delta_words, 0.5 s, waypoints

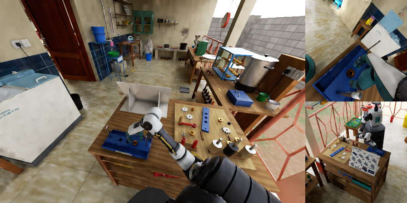R -84 568 343, 0 100 -2, -100 0 0, 43, tips 15 18 125, 24 76 126, 6 76 126, -10 40 65, -21 39 59. Base. Head -40 36. Camera 1432, 2 62 79, 100 -3 0

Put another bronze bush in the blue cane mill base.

R right 64 up 130 away 119 cw 30 open 2t500499500i500501500m500500500r500500500l500500501 B500500500
